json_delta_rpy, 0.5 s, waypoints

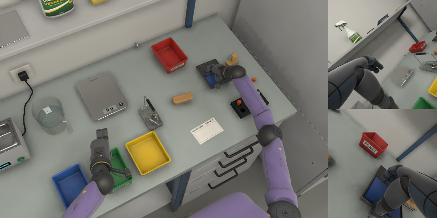R 747 -448 35, 5 -1 -100, 100 -5 5, 67, tips 16 -2 106, 26 80 107, 7 80 107. L 581 151 254, 43 -13 -89, -85 26 -45, 83, tips 16 11 104, 26 -92 107, 7 -92 107. Camera 78 245 1393, 41 -26 -87, -49 -87 4

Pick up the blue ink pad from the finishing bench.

{"right": {"position": {"x": -14.4, "y": 7.6, "z": 44.0}, "rotation": {"roll": 0.0, "pitch": 0.1, "yaw": -0.5}, "grip": 0.64, "thumb": {"thumb_x": 0.5, "thumb_y": 26.6, "thumb_z": 0.6}, "index": {"index_x": 0.0, "index_y": -19.8, "index_z": -2.2}, "middle": {"middle_x": 0.0, "middle_y": -10.8, "middle_z": -0.2}}, "left": {"position": {"x": -0.3, "y": 1.0, "z": -0.5}, "rotation": {"roll": -0.1, "pitch": 0.0, "yaw": 0.0}, "thumb": {"thumb_x": 0.1, "thumb_y": -0.8, "thumb_z": 0.8}, "index": {"index_x": 0.0, "index_y": -0.2, "index_z": 0.0}, "middle": {"middle_x": 0.0, "middle_y": -0.2, "middle_z": -0.1}}}
